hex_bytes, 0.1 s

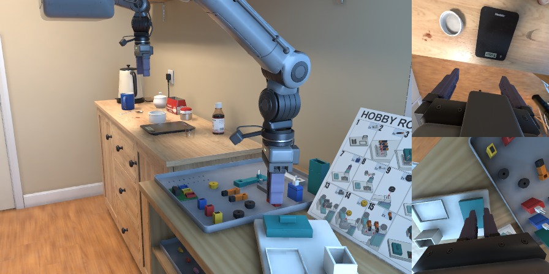R 153 345 775, 0 100 0, -2 0 100, 18. L -279 158 1689, 0 100 0, 42 0 -91, 94. Base. Camera 441, 0 26 97, 100 0 0

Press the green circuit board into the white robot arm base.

8E68E68268027FD79B838800800800800800800000800800800
